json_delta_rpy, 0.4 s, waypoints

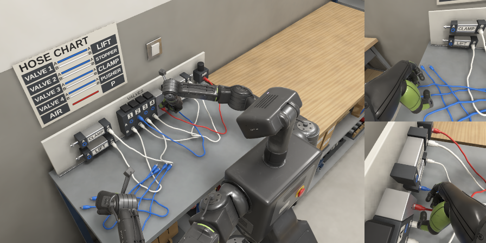R 663 -78 101, 50 31 -81, -11 -90 -42, 14, tips 17 26 106, 17 68 108, 6 43 74, -10 40 66, -21 39 59. L 376 389 137, 24 -40 -88, -82 -57 3, 14, tips 17 -26 106, 17 -67 107, 6 -44 75, -10 -40 66, -21 -39 59. Base. Camera -284 616 1147, 55 -46 -70, -67 -74 -4

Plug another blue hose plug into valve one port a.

{"right": {"position": {"x": -57.7, "y": -42.2, "z": 53.1}, "rotation": {"roll": -3.9, "pitch": -2.3, "yaw": 17.5}, "thumb": {"thumb_x": -0.1, "thumb_y": -0.5, "thumb_z": -0.3}, "index": {"index_x": 0.1, "index_y": 0.1, "index_z": -0.1}, "middle": {"middle_x": 0.0, "middle_y": 0.1, "middle_z": 0.1}, "ring": {"ring_x": -0.1, "ring_y": 0.0, "ring_z": 0.0}, "little": {"little_x": 0.4, "little_y": 0.0, "little_z": 0.3}}, "left": {"position": {"x": 11.1, "y": 34.4, "z": -34.5}, "rotation": {"roll": 8.4, "pitch": 4.8, "yaw": 35.8}, "thumb": {"thumb_x": 0.0, "thumb_y": -0.4, "thumb_z": -0.6}, "index": {"index_x": -0.8, "index_y": -0.1, "index_z": -0.1}, "middle": {"middle_x": 0.0, "middle_y": 0.0, "middle_z": 0.1}, "ring": {"ring_x": 0.0, "ring_y": 0.0, "ring_z": -0.2}, "little": {"little_x": 0.2, "little_y": 0.0, "little_z": 0.0}}}
